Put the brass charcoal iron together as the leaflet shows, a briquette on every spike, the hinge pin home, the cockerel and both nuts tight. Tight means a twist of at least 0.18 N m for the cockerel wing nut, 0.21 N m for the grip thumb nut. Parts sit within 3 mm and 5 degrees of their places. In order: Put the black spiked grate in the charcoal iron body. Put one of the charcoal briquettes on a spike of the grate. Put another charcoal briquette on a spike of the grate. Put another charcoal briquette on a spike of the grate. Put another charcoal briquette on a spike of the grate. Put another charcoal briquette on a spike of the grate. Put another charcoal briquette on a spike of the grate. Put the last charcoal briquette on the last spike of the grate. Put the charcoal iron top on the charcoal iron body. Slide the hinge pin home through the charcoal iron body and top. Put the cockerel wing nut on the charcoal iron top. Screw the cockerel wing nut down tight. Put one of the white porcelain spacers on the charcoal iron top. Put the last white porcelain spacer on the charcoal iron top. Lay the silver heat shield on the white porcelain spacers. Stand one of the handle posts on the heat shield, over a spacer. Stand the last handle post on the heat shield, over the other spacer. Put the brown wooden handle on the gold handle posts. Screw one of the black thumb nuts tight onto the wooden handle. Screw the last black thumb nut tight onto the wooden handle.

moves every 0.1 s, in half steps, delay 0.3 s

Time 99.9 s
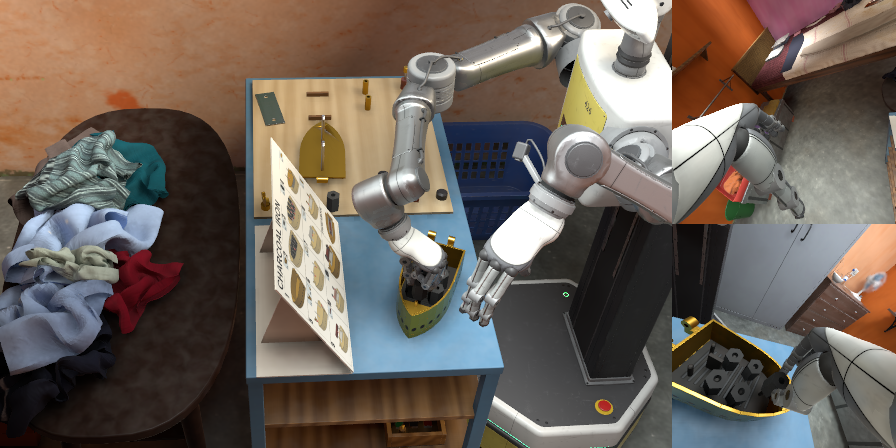C545 R553835537500600499591500459012t515531634i518569636m507548568r489547560e558774625 L566745457500600500572500570104t509510633i525388635m507387635r489387631e665734470

R502532502
R504524503t505521494i502480493
R504518503
hold
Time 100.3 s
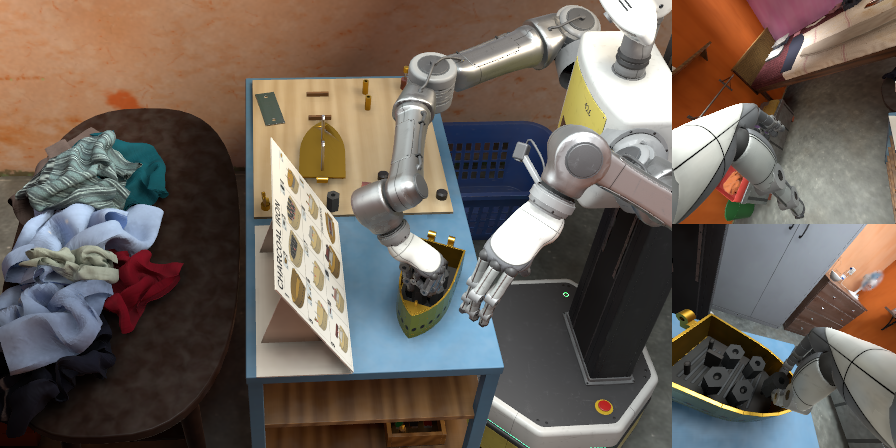C545 R553839537501600498591498458012t515531634i518569636m507548568r489547560e559774625 L566745457500600500572500570104t509510633i525388635m507387635r489387631e664735470

hold
R504498503
hold
Rt503516496i502485496
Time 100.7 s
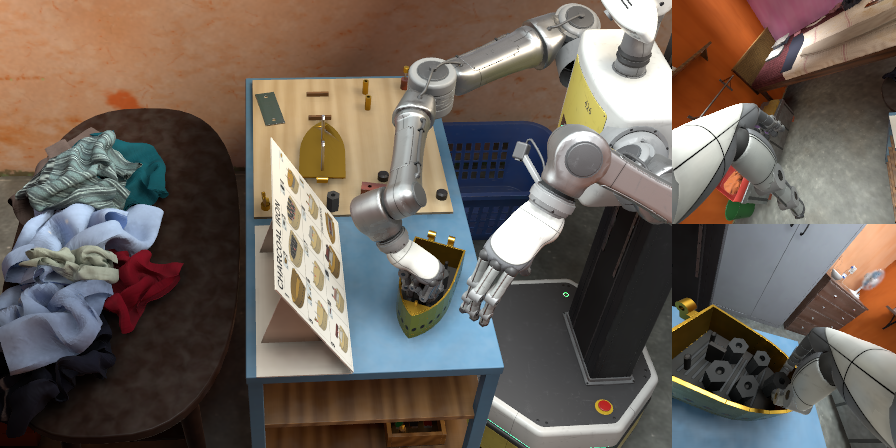C545 R553844537501600498591498458012t515531634i516569635m507548568r489547560e559777624 L566745457500600500572500570104t509510633i525388635m507387635r489387631e665734470

Rt501505499i500495499
Rt500499500i500500499
Ri500500499
Rt500499500
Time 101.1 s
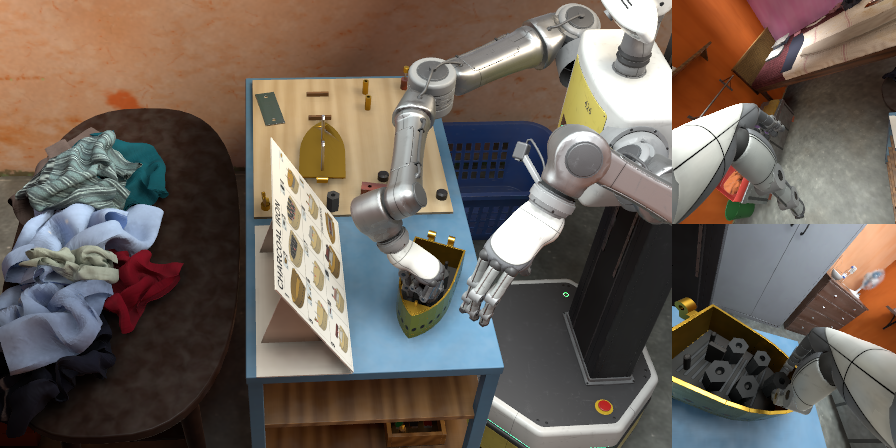C545 R553844537501600498591498458012t515531634i516569636m507548568r489547560e559777625 L566745457500600500572500570104t509510633i525388635m507387635r489387631e665734470

Ri500501500
Rt500498499i500503500
Rt499497499i500503500
Rt500498500i500503500m500500502r500499502
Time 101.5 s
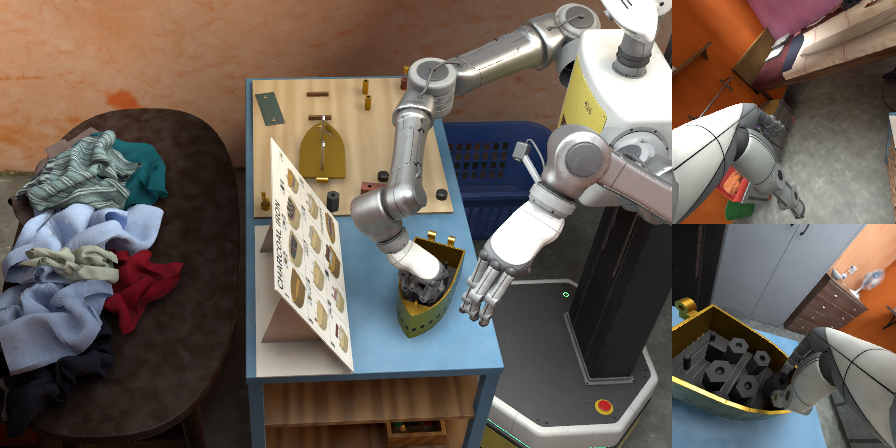C545 R553844537501600498591498458015t515528634i516571635m507548568r489547560e559777625 L566745457500600500572500570104t509510633i525388635m507387635r489387631e665734470

Rt500500501m500499506r500498505
R502494502m500498508r500499506
R502474502m500499508r500499506
R501454506r500499505
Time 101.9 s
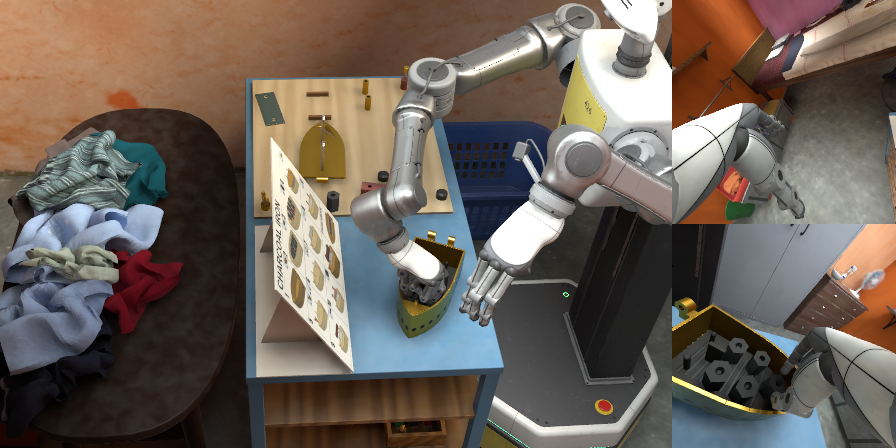C545 R553844537501600498591498458019t515526634i516574635m507548568r489547561e559777625 L566745457500600500572500570104t509510633i525388635m507387635r489387631e665734470

R494454519i500499500r500498504
R485468536500502500500m500500502
R471482555500506500500e474484548
R461492574502508500500r500500501e471488564
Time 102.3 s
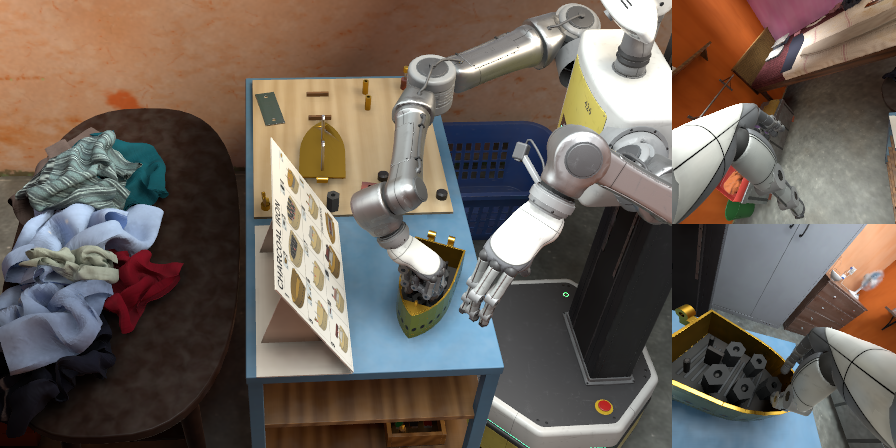C545 R553839537501600498591498458018t515527634i516575635m507547578r489545568e558774625 L566745457500600500572500570104t509510633i525388635m507387635r489387631e665734470

R452498588502508500500m500501501e469494573
R451498596500508498500e470498580
R448498598500508498500e476502581
R448498598502508500500e483498578
